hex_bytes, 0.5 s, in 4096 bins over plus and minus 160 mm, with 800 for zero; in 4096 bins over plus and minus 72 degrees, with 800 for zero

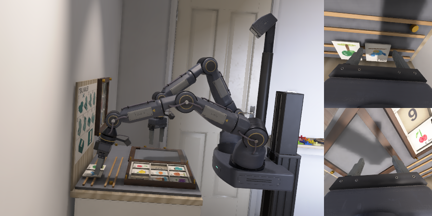R -1 372 1713, 0 100 0, -55 0 -84, 81. L -237 442 1393, -22 97 -1, 2 -1 -100, 85. Base. Camera 1332, 1 11 99, 100 -8 0

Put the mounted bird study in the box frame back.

8038058008008008004428197FE84E8018097FE3B3800800800
